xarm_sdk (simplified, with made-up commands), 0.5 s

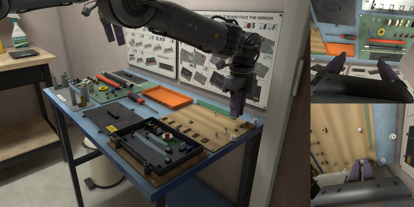R 455 -320 49, 1 0 -100, 100 0 1, 12. L 324 170 235, 19 -2 -98, 12 99 0, 94. Base. Camera -147 -679 385, 56 72 -41, 78 -62 -3
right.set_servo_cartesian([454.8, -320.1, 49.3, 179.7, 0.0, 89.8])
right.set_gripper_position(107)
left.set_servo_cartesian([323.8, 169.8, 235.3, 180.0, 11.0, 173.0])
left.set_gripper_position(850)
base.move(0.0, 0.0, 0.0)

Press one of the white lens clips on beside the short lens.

right.set_servo_cartesian([365.9, -274.1, 64.6, 179.8, 0.0, 89.8])
right.set_gripper_position(0)
left.set_servo_cartesian([323.4, 170.0, 235.2, 180.0, 11.0, 173.0])
